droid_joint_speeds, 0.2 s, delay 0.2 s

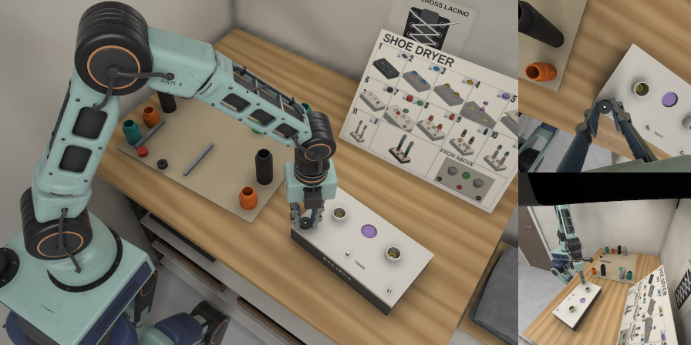R joints 36 27 -13 109 8 45 92, 351 -332 883, 0 0 -100, 58 -81 0, 25. Torso joints 305. Base. Camera -116 -528 1746, 49 33 -81, 52 -86 -4

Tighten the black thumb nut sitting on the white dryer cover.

[-0.32, 0.06, -0.40, -0.02, 0.24, 0.06, 1.87, 0.89, -0.003, 0.000, 0.000, 0.00]
